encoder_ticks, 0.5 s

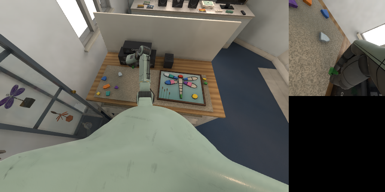R joints -7 38 74 32 -85 -80, 757 194 69, 34 -3 -94, 9 100 0, 5, tips 20 39 149, 21 74 151, 8 53 81, -13 50 72. Torso joints 565. Camera 94 8 746, 47 5 -88, 12 -99 0
1966,2478,2886,2414,1085,1140,5,20,39,149,21,74,151,8,53,81,-13,50,72,565

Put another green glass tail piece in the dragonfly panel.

2065,2350,3137,2309,1057,1358,0,21,50,146,22,64,147,8,54,78,-13,51,69,566
